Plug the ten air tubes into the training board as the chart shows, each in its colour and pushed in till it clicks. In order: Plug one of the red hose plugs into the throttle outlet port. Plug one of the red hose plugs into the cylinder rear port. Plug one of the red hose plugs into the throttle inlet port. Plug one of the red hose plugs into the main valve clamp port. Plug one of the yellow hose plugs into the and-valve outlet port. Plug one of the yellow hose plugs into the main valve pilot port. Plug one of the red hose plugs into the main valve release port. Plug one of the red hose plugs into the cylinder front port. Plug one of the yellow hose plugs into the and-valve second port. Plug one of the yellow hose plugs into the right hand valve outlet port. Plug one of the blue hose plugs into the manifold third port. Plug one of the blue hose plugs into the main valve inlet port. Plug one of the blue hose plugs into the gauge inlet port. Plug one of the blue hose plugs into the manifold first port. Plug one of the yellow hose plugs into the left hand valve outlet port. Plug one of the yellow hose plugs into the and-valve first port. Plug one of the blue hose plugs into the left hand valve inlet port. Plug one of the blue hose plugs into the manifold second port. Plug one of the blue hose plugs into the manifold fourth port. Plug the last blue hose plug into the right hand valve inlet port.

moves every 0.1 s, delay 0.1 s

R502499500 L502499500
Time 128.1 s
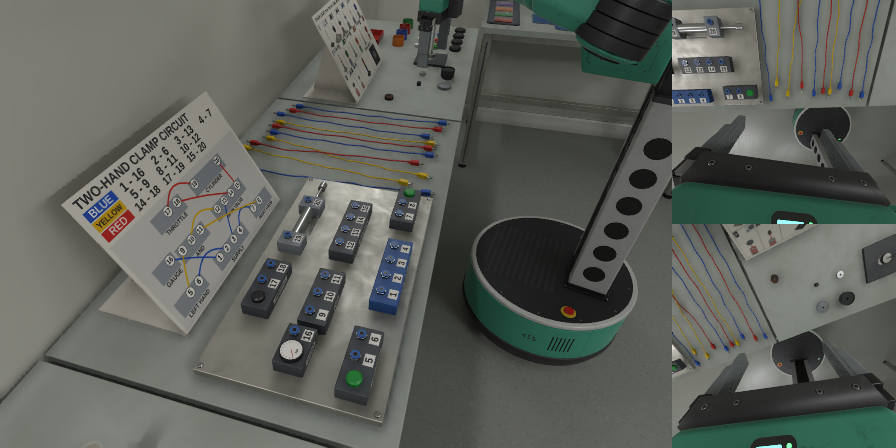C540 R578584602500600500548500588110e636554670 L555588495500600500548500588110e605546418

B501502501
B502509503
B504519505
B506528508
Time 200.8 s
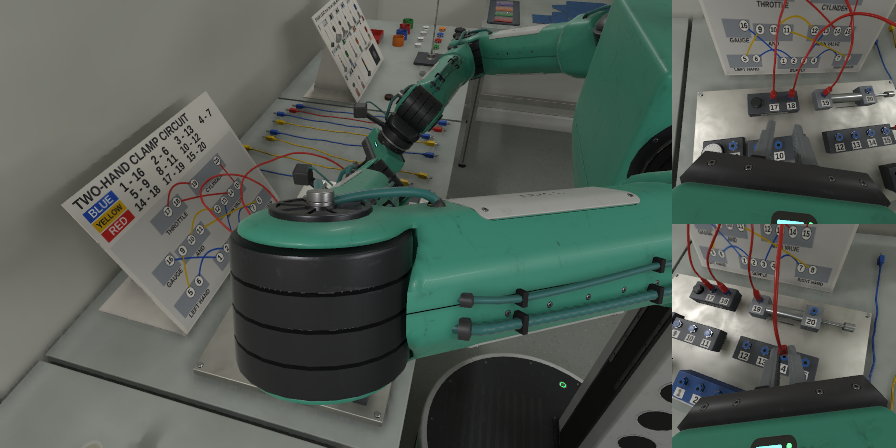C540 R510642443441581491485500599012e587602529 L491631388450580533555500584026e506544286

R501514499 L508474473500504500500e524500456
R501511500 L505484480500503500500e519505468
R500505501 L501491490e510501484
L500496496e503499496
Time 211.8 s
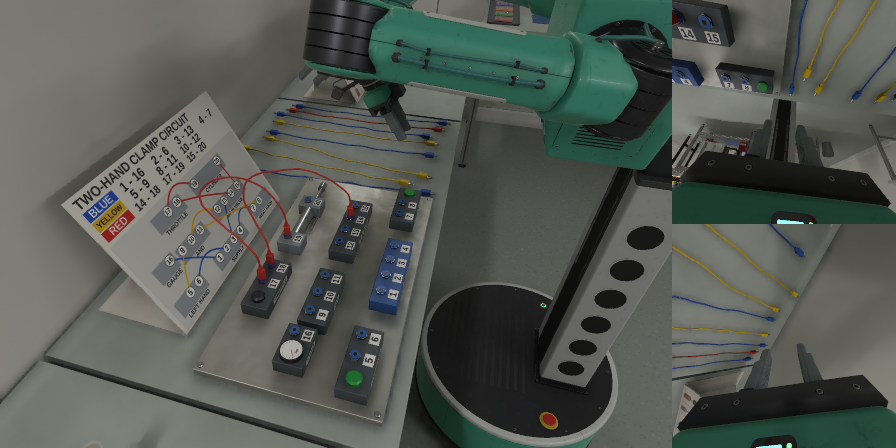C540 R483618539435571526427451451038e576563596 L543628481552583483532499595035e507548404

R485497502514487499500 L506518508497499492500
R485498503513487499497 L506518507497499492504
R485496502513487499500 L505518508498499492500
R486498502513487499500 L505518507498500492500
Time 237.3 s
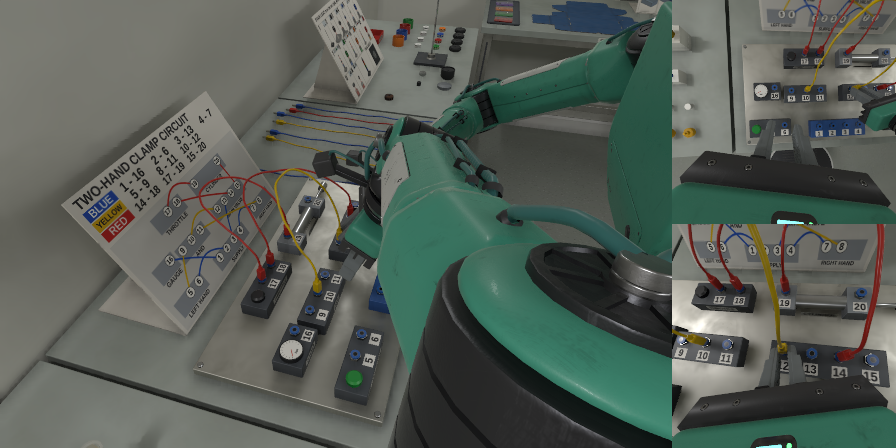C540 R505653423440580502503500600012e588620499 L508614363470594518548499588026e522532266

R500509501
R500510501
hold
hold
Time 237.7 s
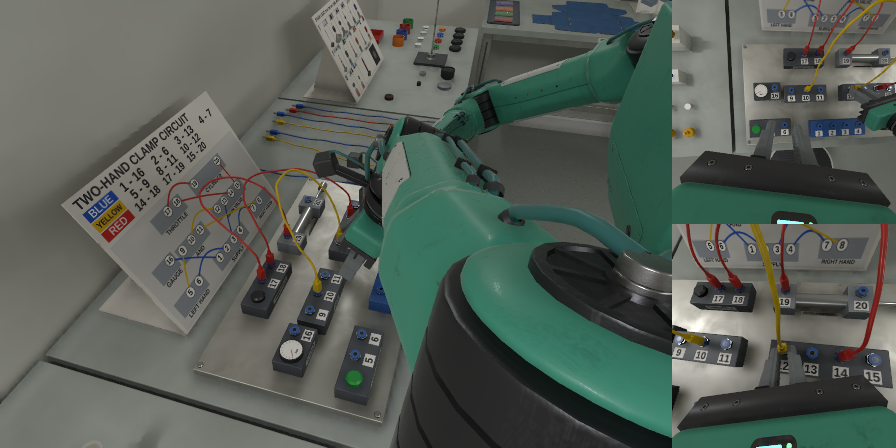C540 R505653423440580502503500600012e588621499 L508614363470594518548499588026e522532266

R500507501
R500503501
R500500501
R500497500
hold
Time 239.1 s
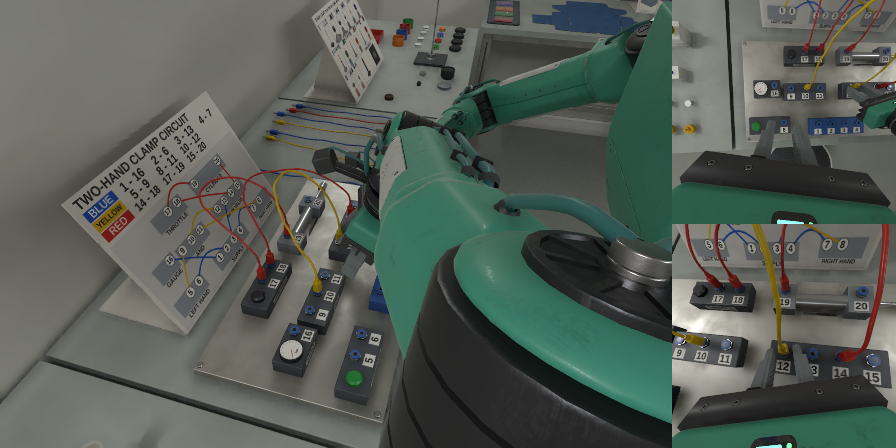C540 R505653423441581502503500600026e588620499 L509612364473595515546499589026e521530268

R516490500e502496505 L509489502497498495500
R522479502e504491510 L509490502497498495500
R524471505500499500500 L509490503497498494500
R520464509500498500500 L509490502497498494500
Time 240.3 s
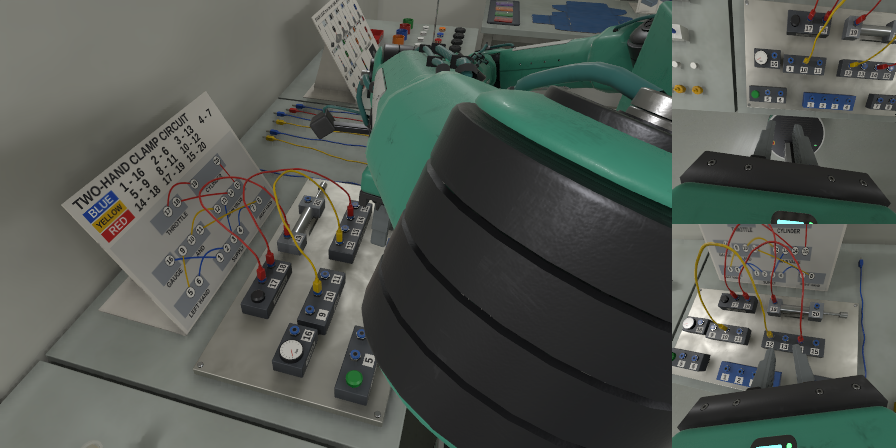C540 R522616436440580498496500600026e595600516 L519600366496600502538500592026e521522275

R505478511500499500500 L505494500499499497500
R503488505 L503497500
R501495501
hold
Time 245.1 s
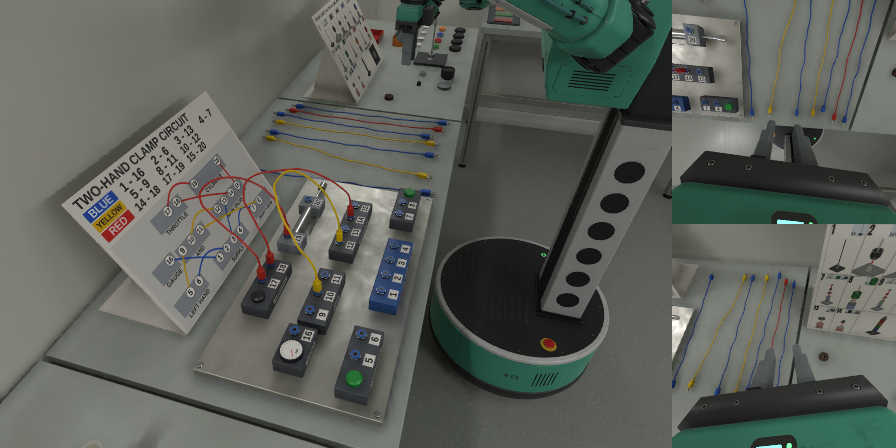C540 R548609588440580497495500600026e621597666 L545598515499600500538501593026e544522424

hold
hold
R498499500503497500500
R494499501506494499504
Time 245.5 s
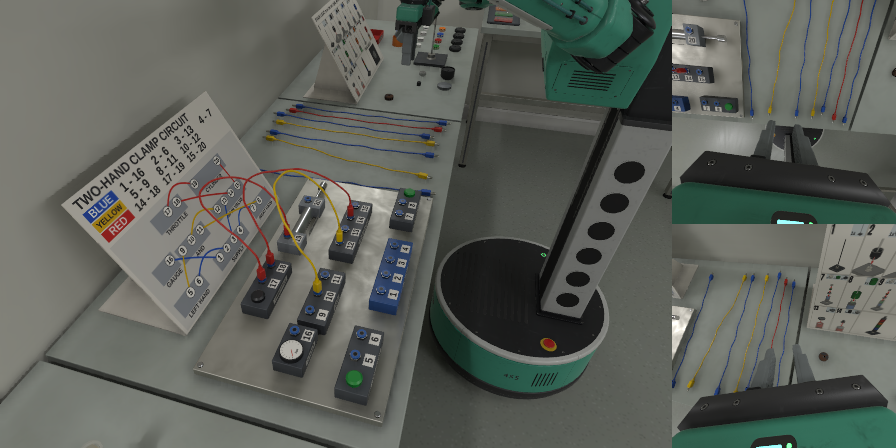C540 R547609588441580498494498600026e621596666 L545598515499600500538501593026e544522424

R490499502509491499500
R487499502511489499500
R486499502513488499500
R486498502513488498500
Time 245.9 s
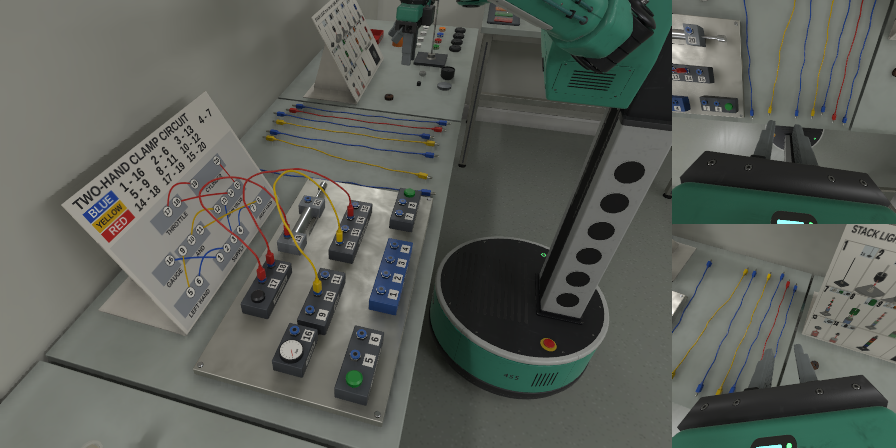C540 R542609589442582501479484596030e617593665 L545598515499600500538501593026e544522424

R487498502513488498500
R487498502513487499503
R486499502513487499500
R485499503513487498497
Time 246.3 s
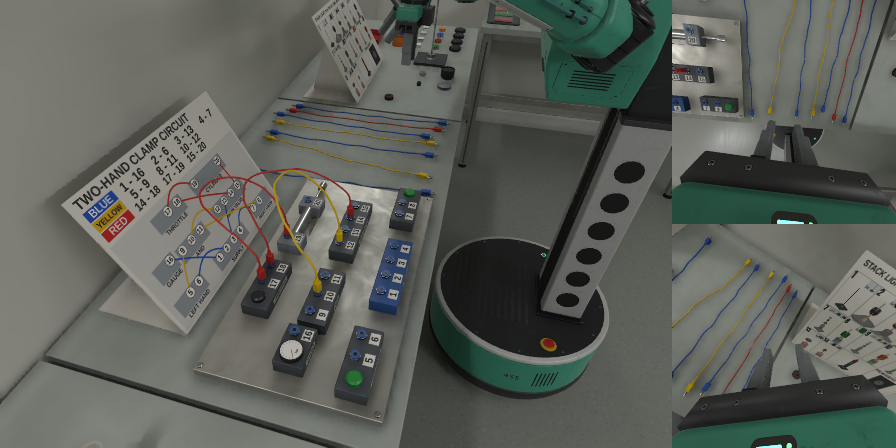C540 R536609590443582506461467586033e612589663 L545598515499600500538501593026e544522424

R485498503513488498500
R486498502513488499500
R486498502513487499500
R485498502513487499500
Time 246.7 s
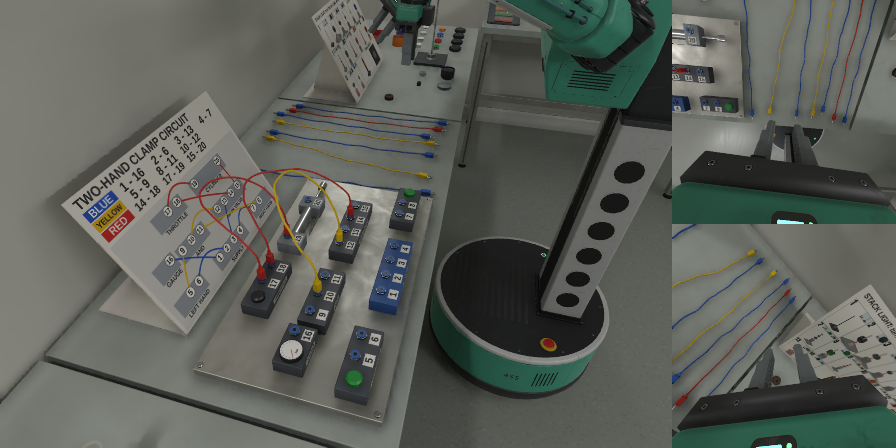C540 R529608591444582511446453570030e607585661 L545598515499600500538501593026e544522424

R485498503512488499500
R486499502512488498500
R485498503513487498505
R485498502513487499500 L502500500
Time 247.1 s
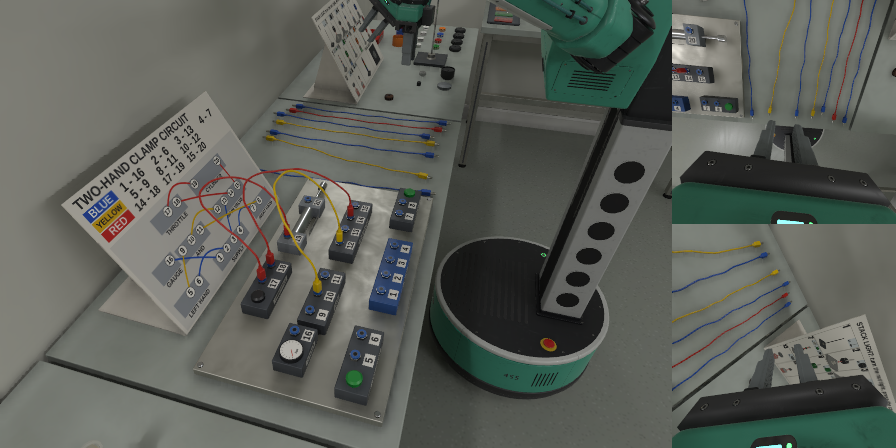C540 R522608592444581516433444549035e603582660 L545598515499600500538501593026e544522424

R486497502513487499497 L505505501499500498500
R486498502513488499500 L509511503499500496504
R486497503513488499500 L512517505498499493500
R486498503513488498500 L514522506497498491500
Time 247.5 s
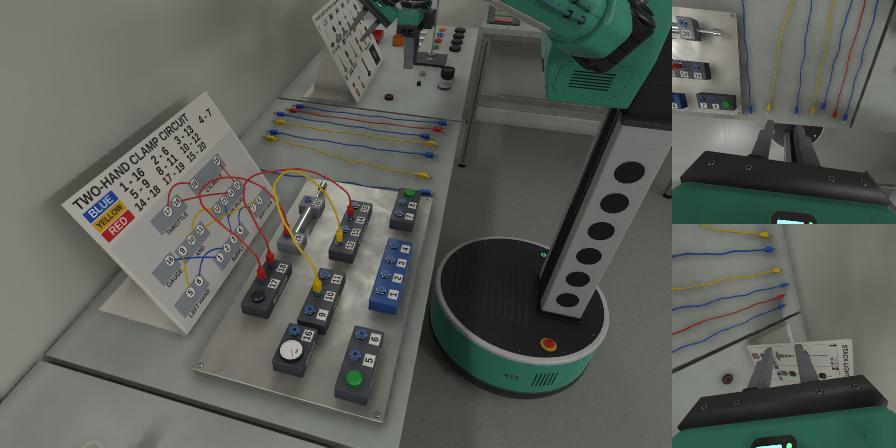C540 R516608593442579521426438525032e600578658 L548602516505600498537500593030e542524427

R485498502513487498500e493488496 L517525507497498490500
R485498502512487499500e493488495 L518525508497499490500
R485498502512487499505 L518524510497499490500
R486498502513487499503 L518523512496499489500
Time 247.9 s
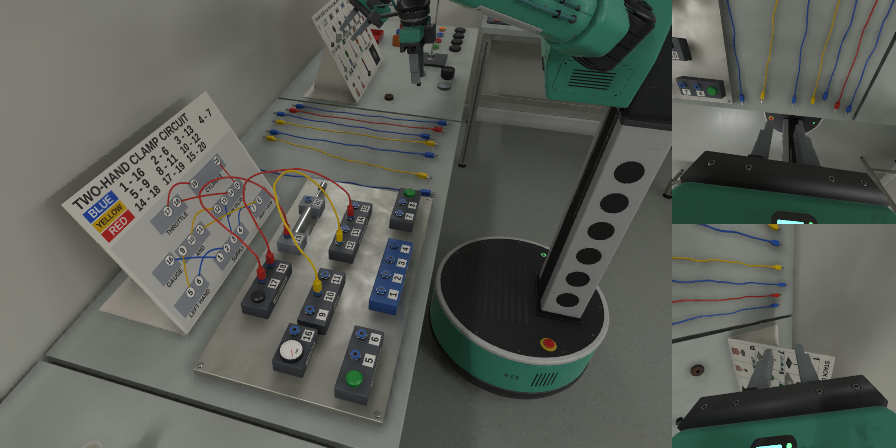C540 R509607594440576524422438499037e597573656 L554613519519598493535499594030e537530435

R485497502513488499500 L517522513496499489500
R484497502513488499500 L517522513497499490504
R485498502513488498500 L517522513497498490500e490520523
R486497501513487498500 L517522513497498489500e491521524
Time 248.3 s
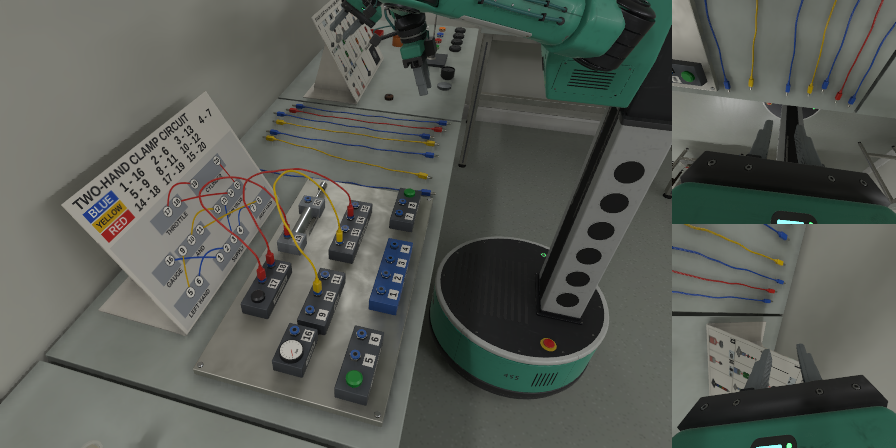C540 R502607595437573527423442474035e595570654 L561622525534593489533499594034e532538445

R486497501513487499500 L516521514497499489500
R485497502512487499500 L515521514497499489500
R485497502512488499500 L515521516496498489500
R485497501513488499500 L514520517496498489500
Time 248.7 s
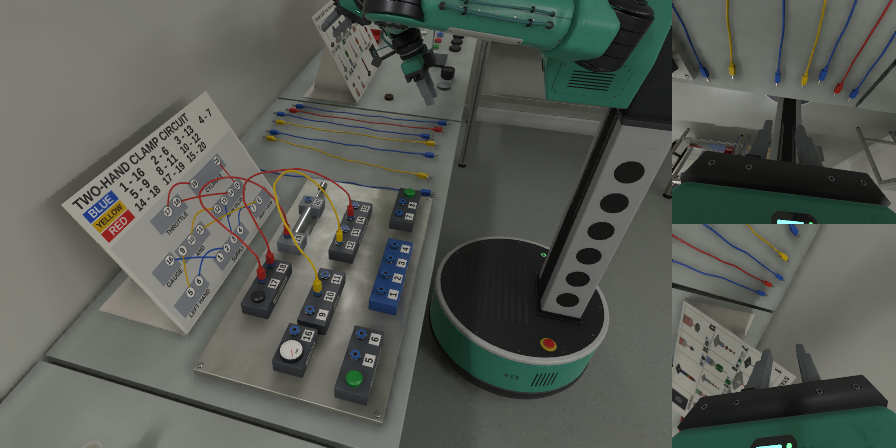C540 R496606596433569528429451450035e593566652 L567632531549586485531499595034e528548455

R485498501513487499505 L514519517497499489500
R485497502513487498503 L514519518497499489500
R485497501513487498500 L514519519497498489500
R485498500513487499500 L513519520497498489505e500529527
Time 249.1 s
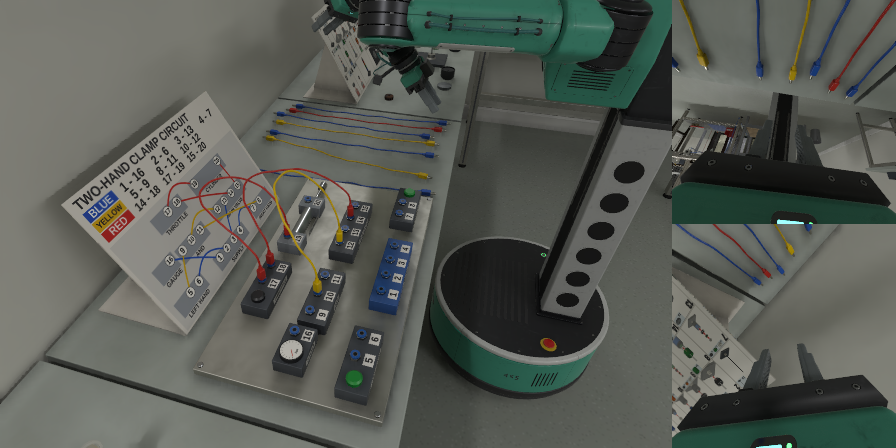C540 R489605597430566528439464429038e591563650 L573640539563576481529499596034e527561465

R485498500512488499500 L511518520497499491500
R485497501512488499500 L509517522497499492500
R485497501513487499500 L509516523498499493500
R485498501513487498500e494491493 L510516523498499494500
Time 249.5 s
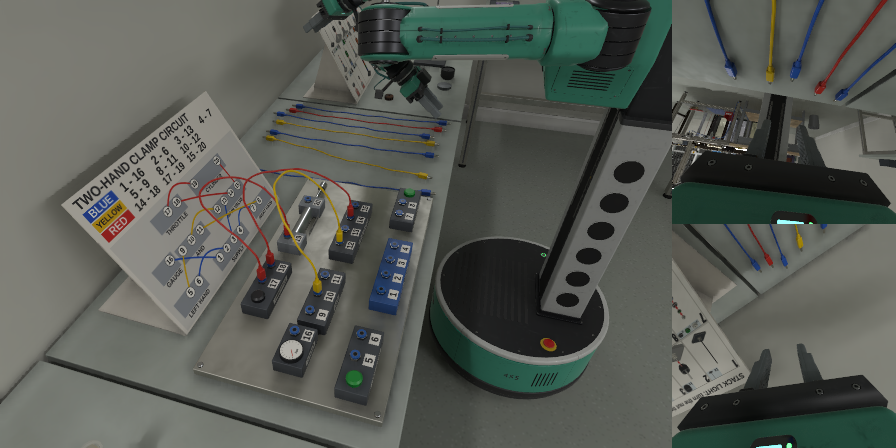C540 R482605598426562526453480414038e589561648 L576648548572566479528500596039e528571476

R485497500513487498505 L510514524499499495500
R486497500512488499500 L509513524499499495504
R490499500510490499497 L508511519499499496500
R492498500508493500500 L506507514499499497500
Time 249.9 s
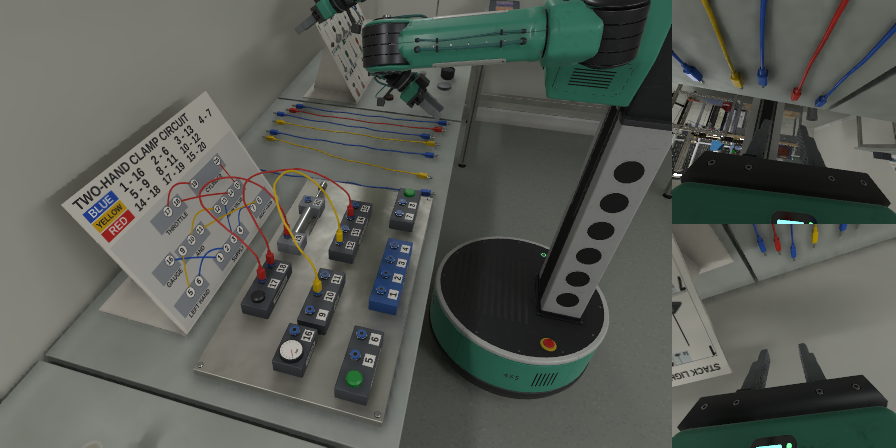C540 R476605598423559524468496405040e587557646 L580653558577560479527500596043e531580486

R496498499504496500500 L504503507500500499497
L502501502500500500500
L500499499
hold
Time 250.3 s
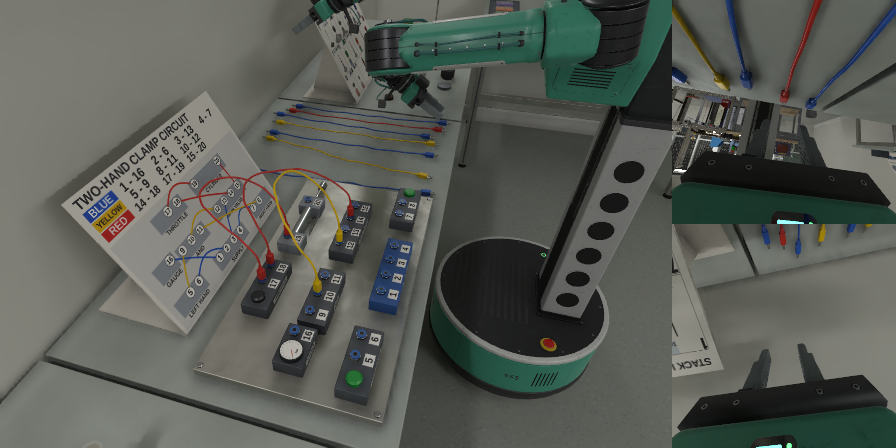C540 R475604598422559523471500404040e587557645 L581654560578559479526500596040e532582488

hold
hold
L501501498500501500483
L502504497
L502507496500501500500
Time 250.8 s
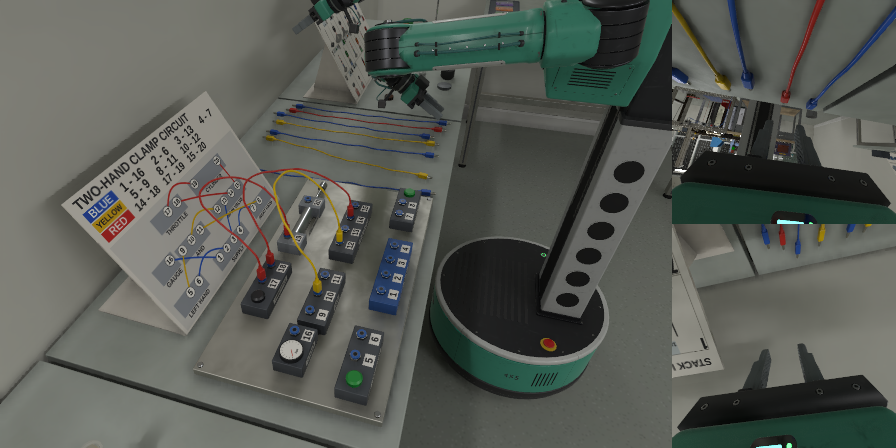C540 R475604598422559523471500404040e587557645 L581655560578559478527500596023e532582488

L502509495500501500500
L502511495
L502513497500501500500
L502513498
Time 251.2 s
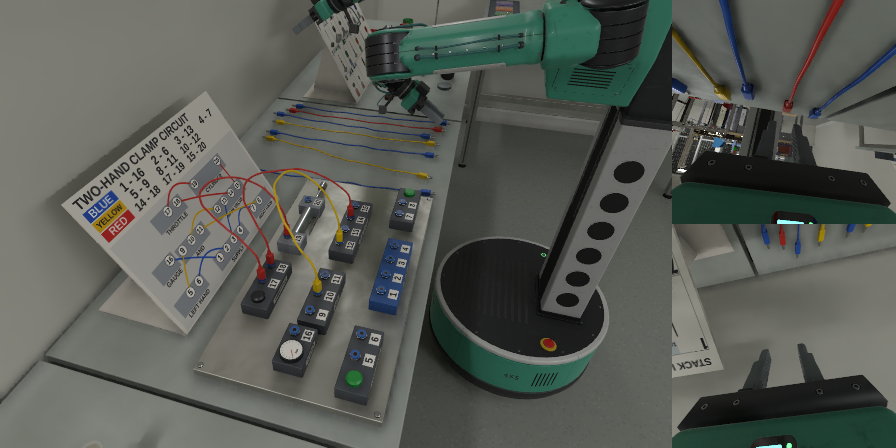C540 R475604598422559523471500404040e587557645 L581660558578559477528500596023e533585488

L501512499
L501510499
L501509499
L501506499
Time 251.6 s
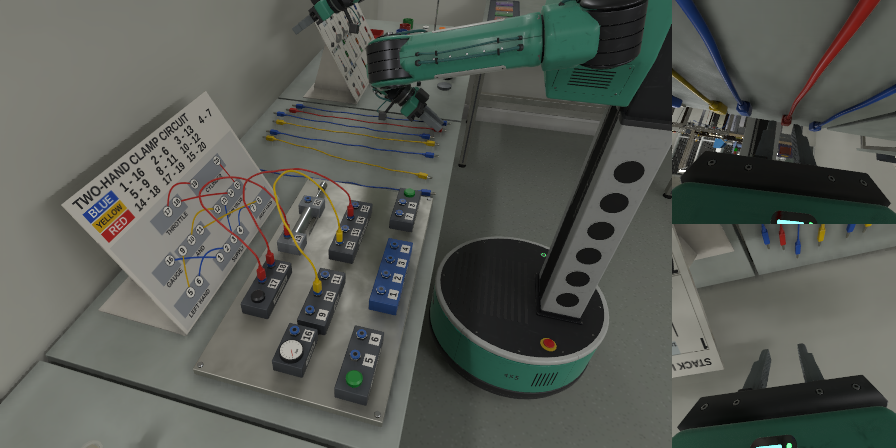C540 R475604598422559523471500404040e587557645 L581665558578558477529500596023e534588489

L500503499
L500501499
hold
hold
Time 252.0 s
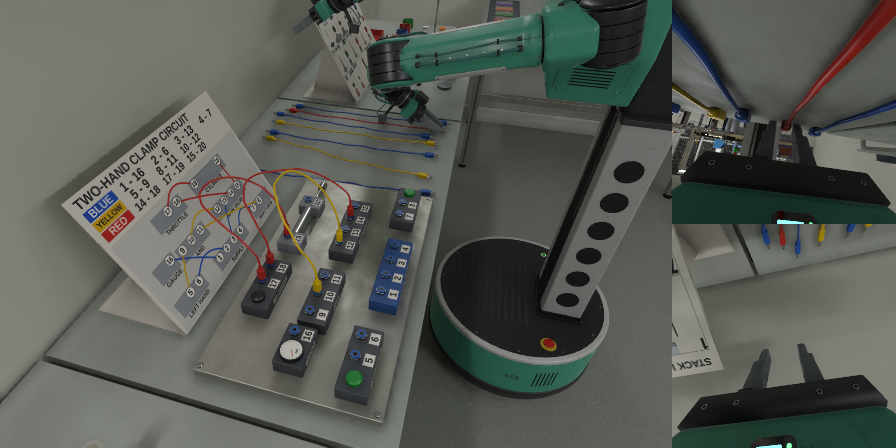C540 R475604598422559523471500404040e587557645 L581666558578559477529500596023e534589489

hold
L501499500501500500477
hold
hold
hold
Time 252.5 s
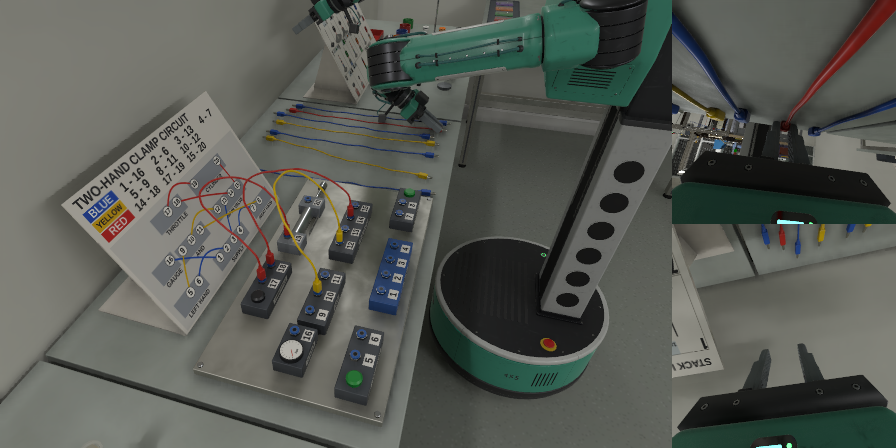C540 R475604598422559523471500404040e587557645 L581666558578559477529499596012e534589489

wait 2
L501493498500501503500e498490501
L501487497501501505500e495482499
L502481496503501508500
L504479494504501510500
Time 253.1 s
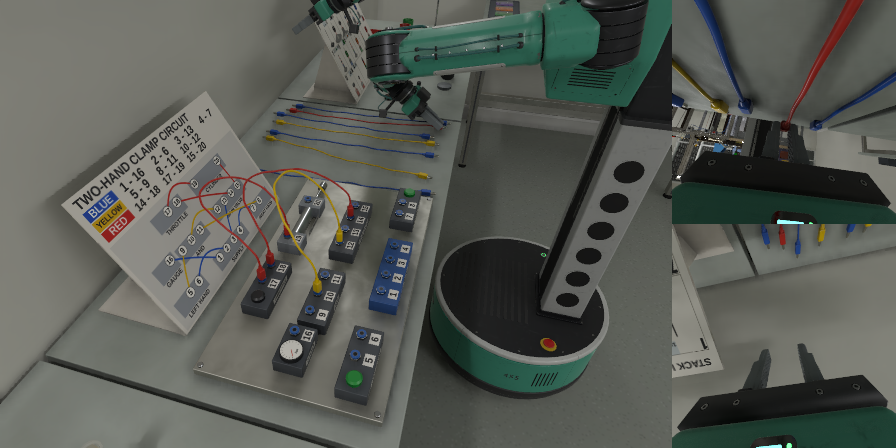C540 R475605598423559523471500404040e587557645 L582662557573564477530500595012e532583488

L504481493505502512500
L502488493505502512500
L501492493505502512500
R501500499 L501492492504502512500
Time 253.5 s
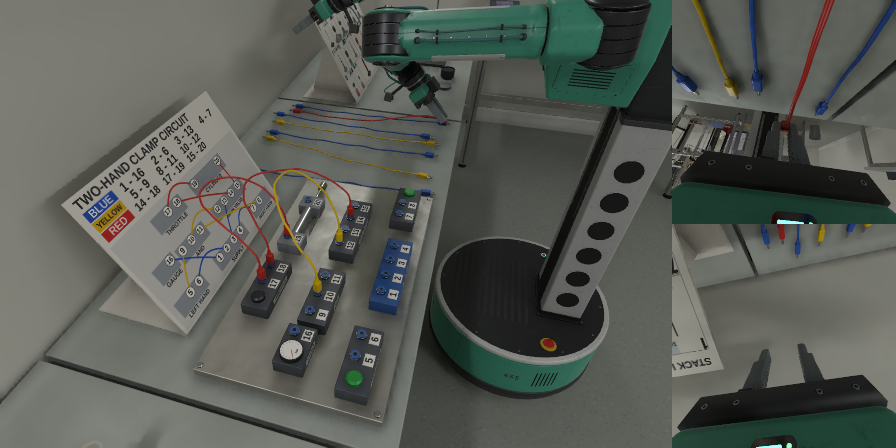C540 R475604598422559523471500404040e587557645 L582656555560577480533499595012e530571485

R502507497 L501492491504502512500e498473497
R503516495500501500504 L501493491505502512500e499473498
R504526494500502500500 L501495492505502512500
R506533492501502500500 L500495492505502512500
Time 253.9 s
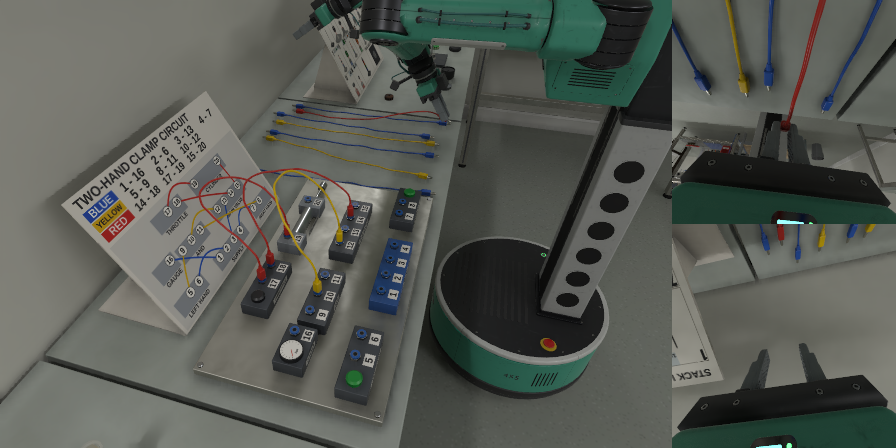C540 R475610597423559524470499405044e586560644 L583653552545588484535498593012e529560484

R507538491501502500500 L500497491505502512500
R506537491500502500500 L499495490505502513500
R506537491500503500500 L499495489504502513500
R506537491500503500500 L498495488504502512500
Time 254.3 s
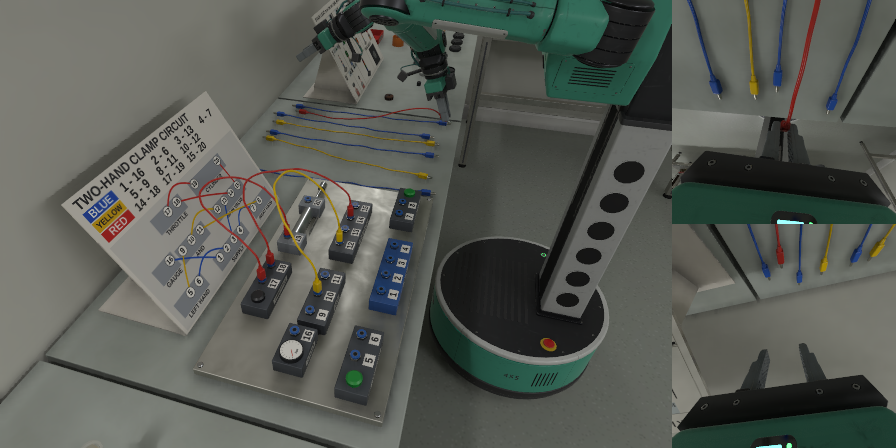C540 R477627593424559527467500406044e584569641 L582652548528595489538499592012e530550484

R506537491500502500500 L498496489505501512500e505475502
R505538490500502500500 L497498489505501512500
R505538491500502500500 L498498489504502512500
R506537492500503500500 L497498488504502512500
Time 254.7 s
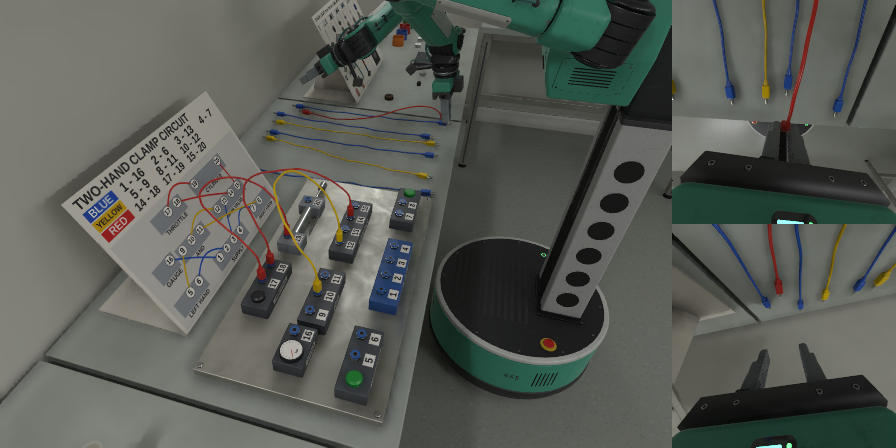C540 R479643590425559530464500407044e582579637 L581651543511599496541499591012e532540485

R505530493 L498498490504502510500
R504522494e496512490 L498499492503501507500
R502511497 L500499496501500504500
L500499498500500502500
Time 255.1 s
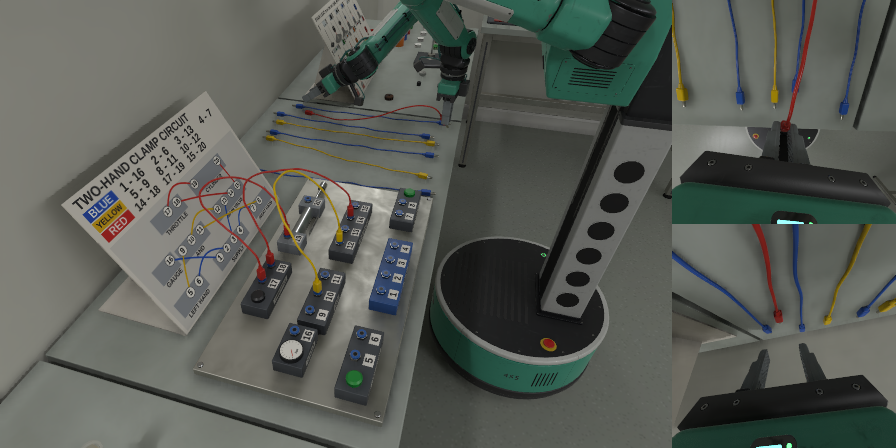C540 R481653587425559531462500408044e581585633 L580651540500600500542500591012e534536486

R501499500500501500500
hold
hold
hold
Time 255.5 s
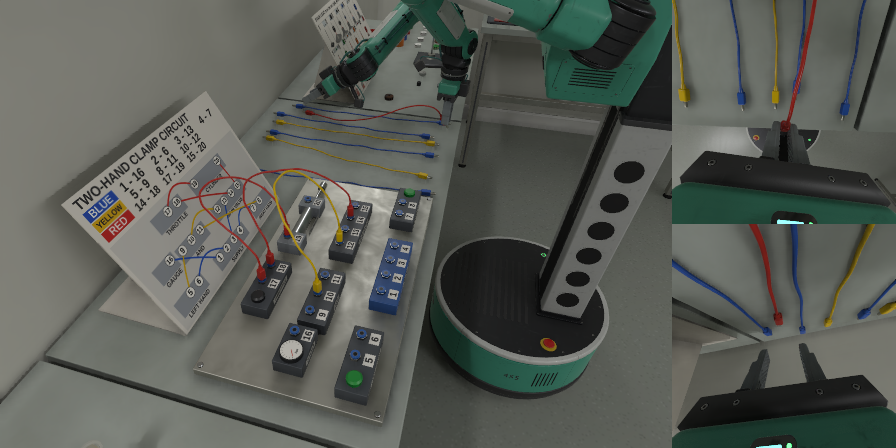C540 R481653587426559531461500408044e581585633 L580651540500600499542501591012e534536487

hold
R501501500500501500479
R500504500
R499507500500502500500
R499510500501503501500
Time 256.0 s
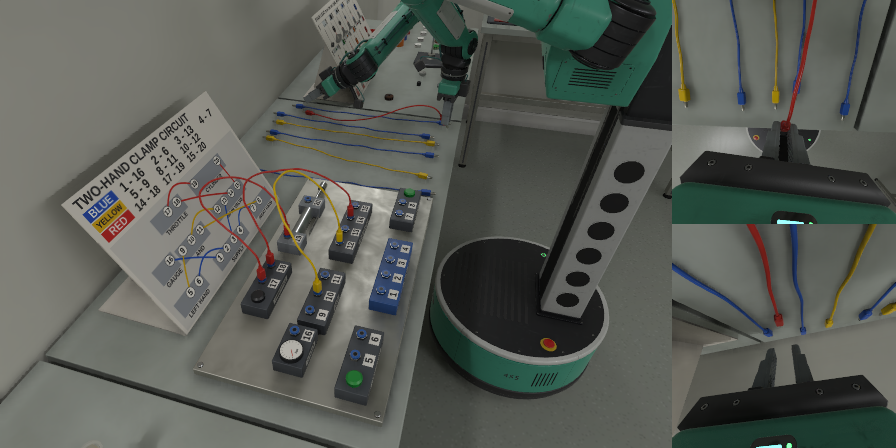C540 R480654588426559532460500408023e580586632 L580651540500600499542501591012e534536487

R500512500
R500512499500501500500
R500512500
R501513499
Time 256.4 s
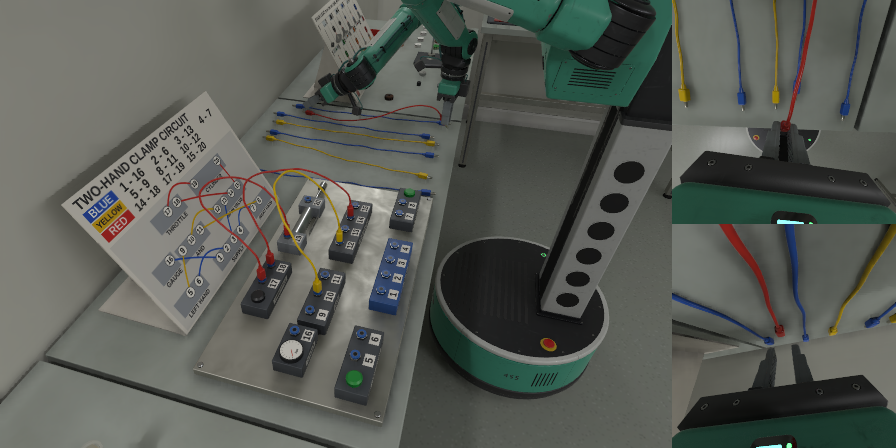C540 R480659588427558535458500409023e580589630 L579651540500600499542501591012e534536487

R501511500
R501507500
R501505499
R501503499
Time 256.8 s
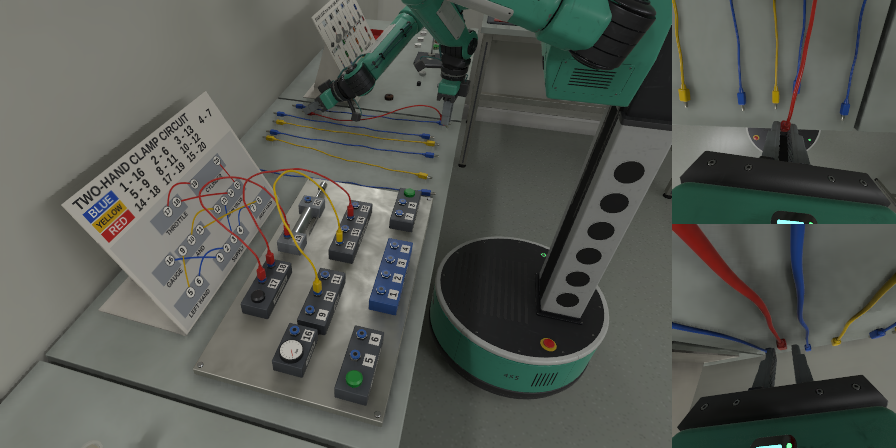C540 R480664588427559535457500410023e580592628 L579651540500600499542501591012e534536487

R501501500
hold
hold
hold
R501499499500501500477
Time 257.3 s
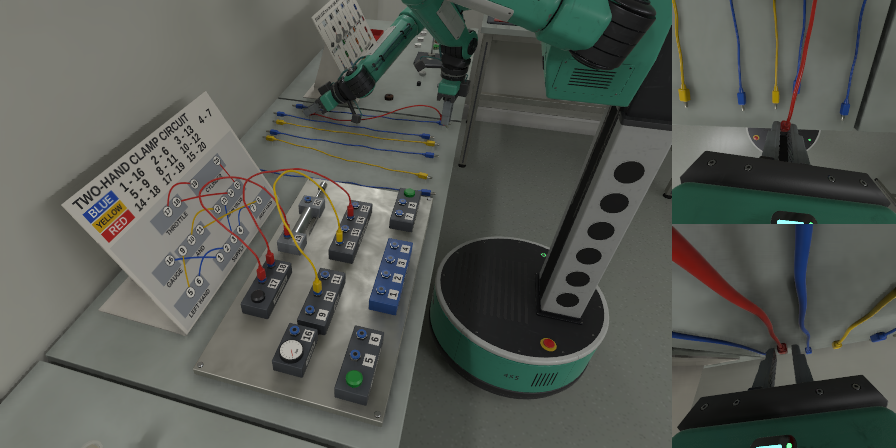C540 R480665588427559535457500410023e580593628 L580651540500600499542501591012e534536487

hold
hold
hold
hold
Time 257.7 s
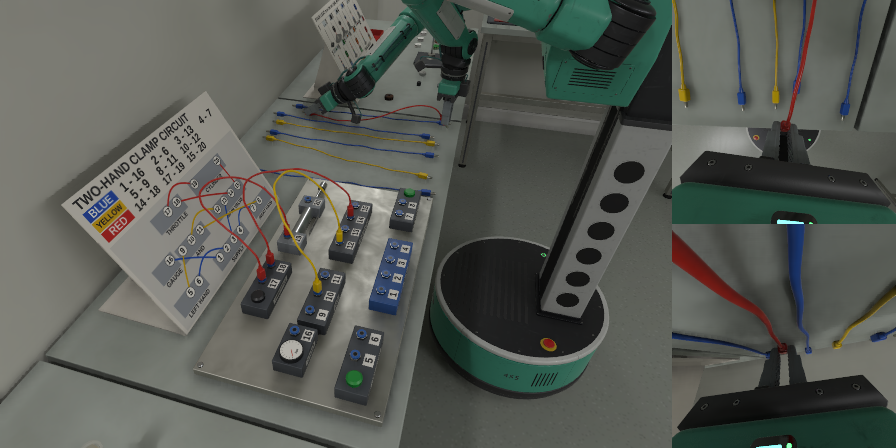C540 R480665588427559535457500410012e580593628 L580651540500600499542501591012e534536487

hold
R505490499499500500500
R510481498498501500500
R514471498496504500500 L497498498501500501500
R517467497493506499500 L493496496501500503500e501493494
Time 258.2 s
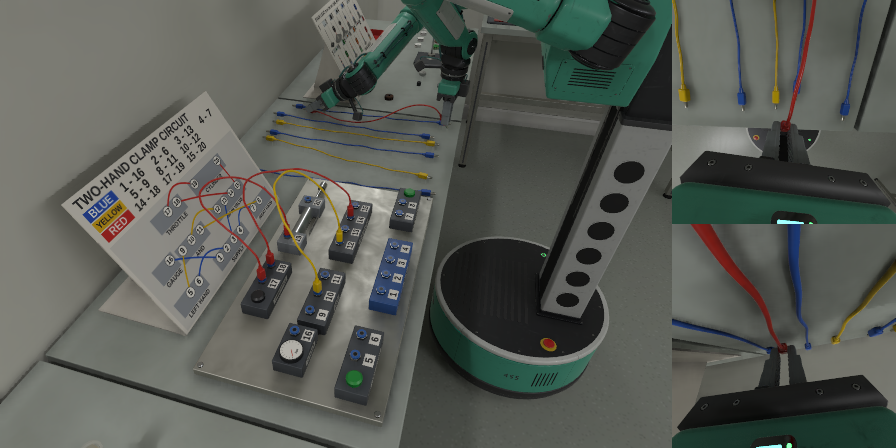C540 R482660587428560535456498410012e581590631 L579651540500600499542501591012e534536486

R515467497490509498500e503485512 L487493494502500504500e501488491
R512471498487511498500e502488508 L484491493502499505500e501487487
R509473497486512498500 L482489493503499506500
R510476498486512497500 L482489492503499506500
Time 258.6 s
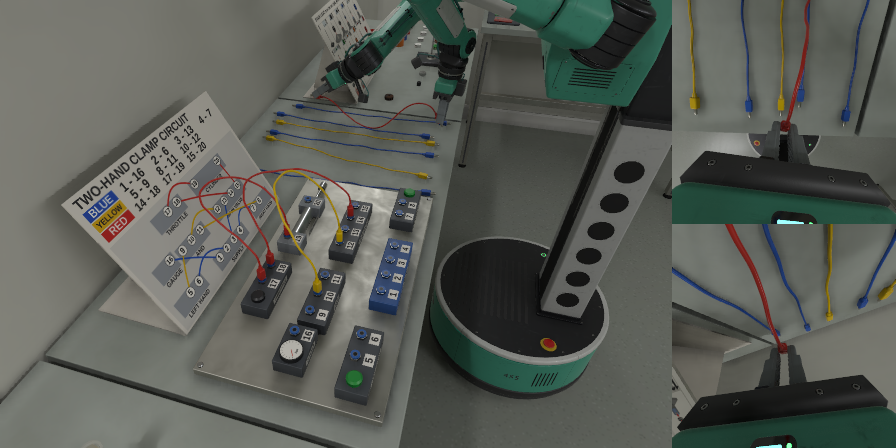C540 R488648587434566534444486418012e582584636 L573648538494600502541501591012e534531481

R510476499486512497500 L482488492502500506500
R510478500486512498500 L482488493502500506500
R509480500486512498500 L483488493502499506500
R509481500486512498500 L483488492503499506500
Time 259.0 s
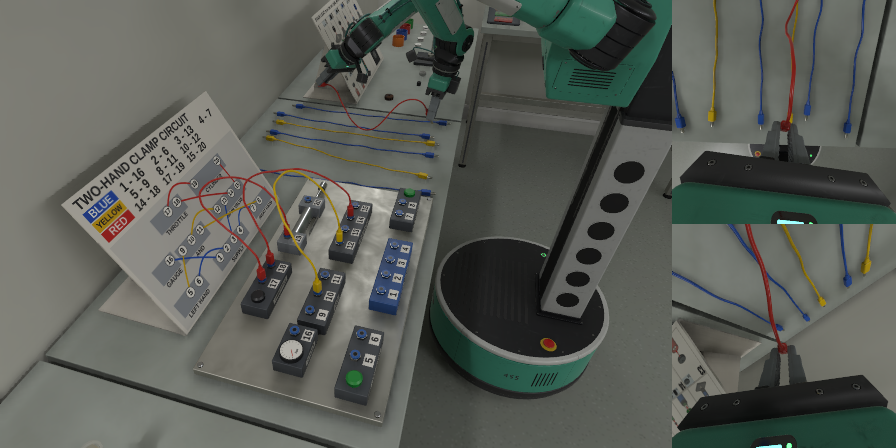C540 R492639586442575530430473434012e584583639 L566643535486599506541501591012e535526474

R509484499486512498500 L483489492503500506500e498498478
R509487499486512498500 L482490492502500506500e495506473
R508489499486511498500 L482490492502499506500e496506474
R508491499486511498500 L481489493503499506500e497506473
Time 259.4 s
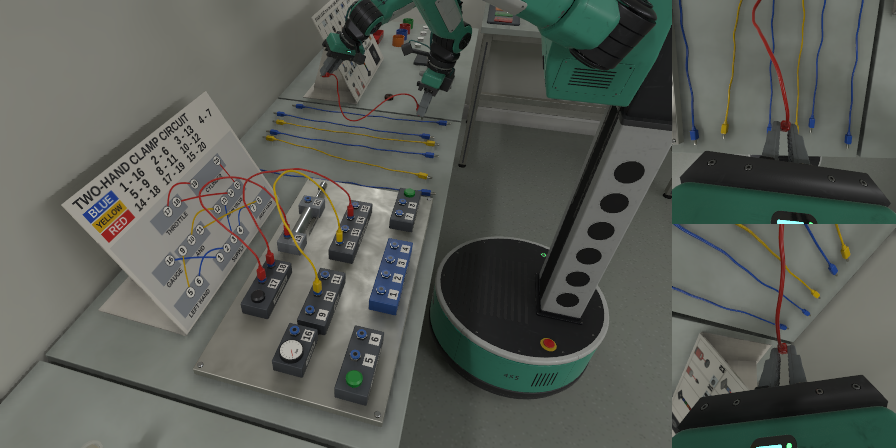C540 R495633586448582524421464451012e586583641 L559639532478597509541501591012e534525467

R509492498486512498500 L482488493503499506500e497508472
R509494498486512498500 L483489493502499506500e499505475
R509494498486512498500 L483489493502500506500e501501479
R509493498486511497500 L482489493502500506500e500504477
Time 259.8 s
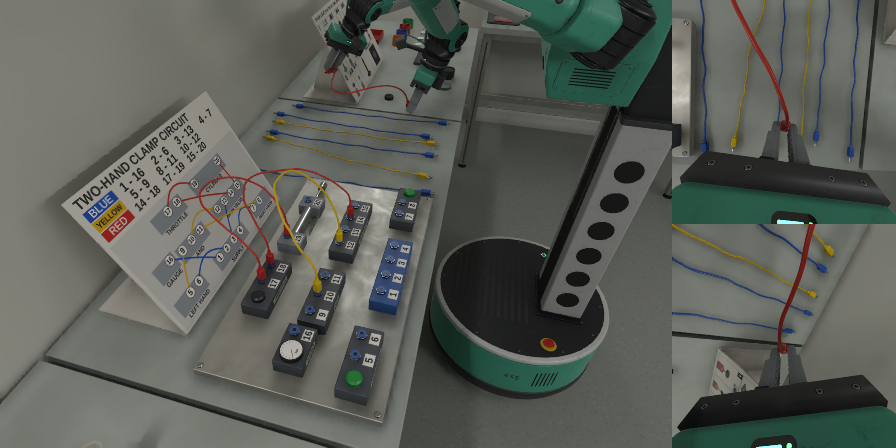C540 R498630585454588514412459475012e589585644 L550634529469594512539501592012e534528454

R510493497486511497500 L482488492503499506500e499509473
R510494497486512498500 L482489491503499506500e501508475
R509494498486512498500 L483489492503500506500
R510494498485512498500 L483489493502500506500
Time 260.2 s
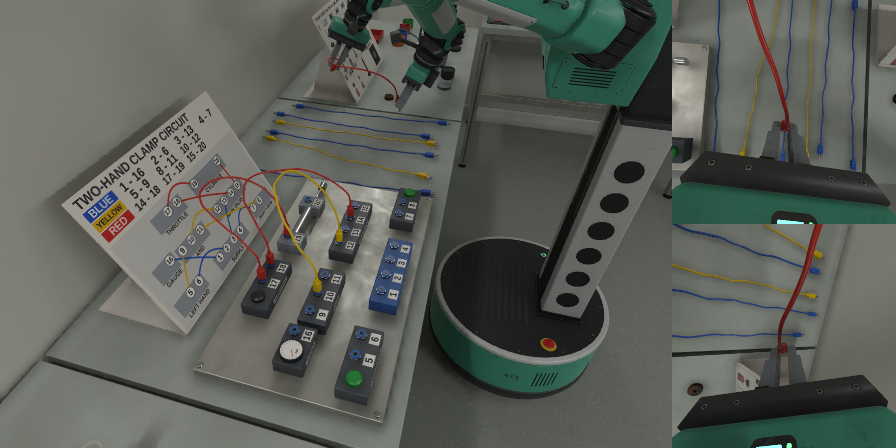C540 R502627584459591503409459499012e592588647 L542630525462591516539500592012e534529443

R510494498485512498500 L483488494502499506500e503505479
R510494498486511498500 L482488493502499506500e502512475
R509495497486511498500 L482488492503499506500e503510476
R509495496486512498500 L481488492503500506500
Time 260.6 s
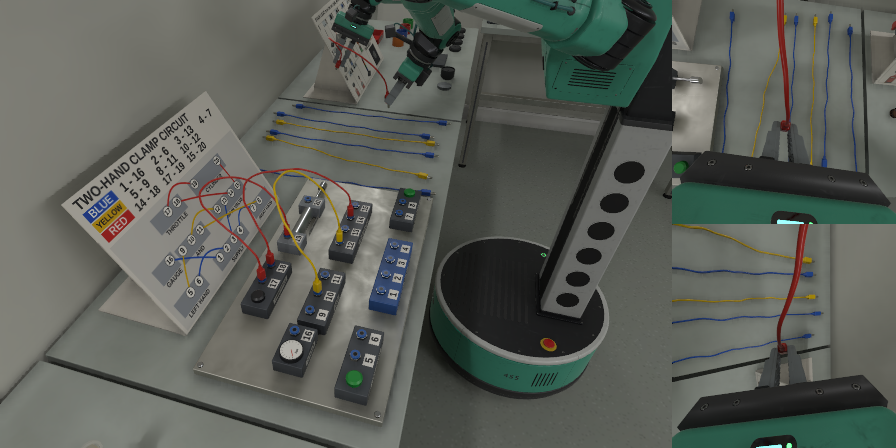C540 R505625584461592491409464523012e596592650 L534625523454587518538500593012e536532434

R509496497486512498500 L482489493503500506500
R509496498486511498500 L483489493502499506500
R508496498486511498500 L486490494502499505500
R508497497486512498500 L490493496501500504500
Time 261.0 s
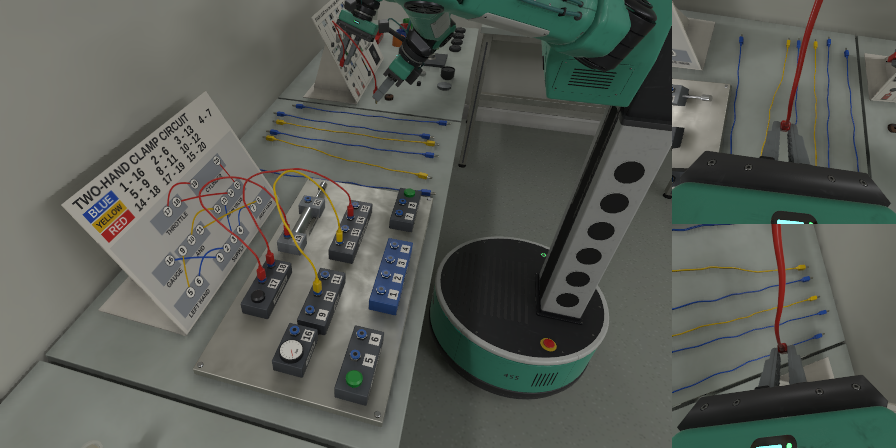C540 R509624582462590479414474544012e601596652 L527621520447582521537500593012e538532427

R509497497486512498500 L496496498501500502500
R509496497486511498500
R509496498486511498500
R508496497486511498500
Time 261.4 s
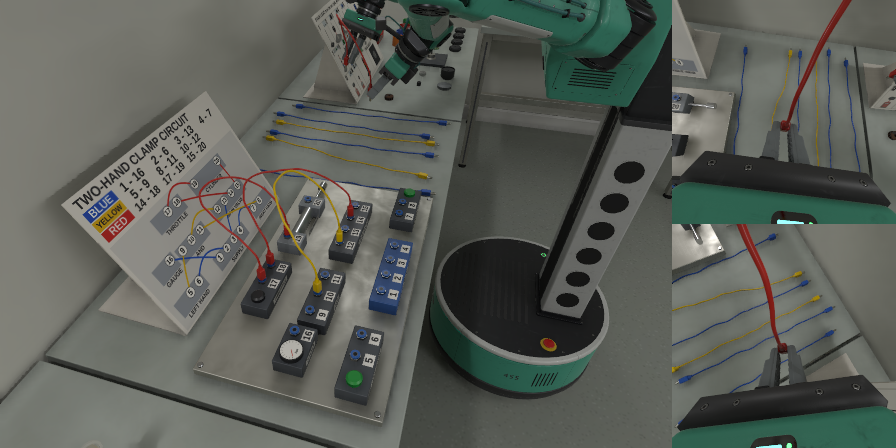C540 R512623581460586468423487562012e606600654 L525620519445581522537500593012e539532426

R507498497488509498500 L501499500
R505498498491507499500e508504503
Re504501502
R502499500499501500500
